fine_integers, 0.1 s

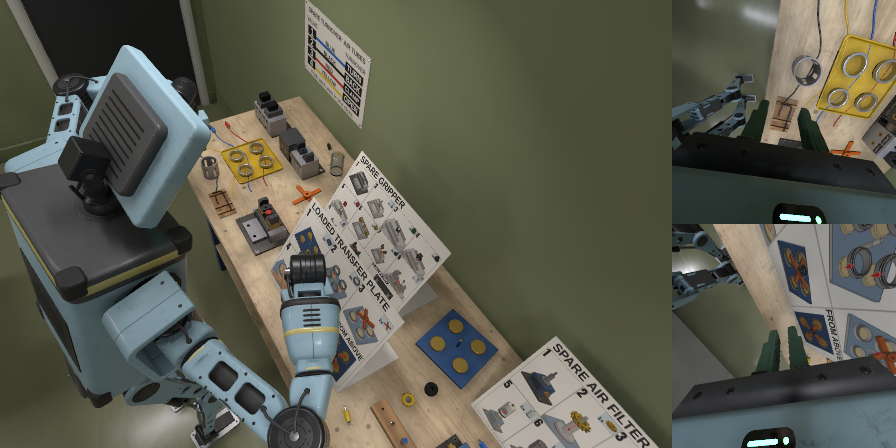R 284 -358 186, 1 1 -100, 93 -38 0, 13. L 401 325 172, 1 -1 -100, 98 -21 1, 41. Base. Camera -39 -719 1170, 45 42 -79, 73 -68 6
28447,-35758,18597,-26033,-17550,-177,1288,40053,32509,17209,24387,19665,34,4145,0,0,0

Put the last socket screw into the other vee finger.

28798,-42003,18597,-25777,-18040,-90,1288,40082,32521,17195,24382,19656,9,4145,0,-9,1
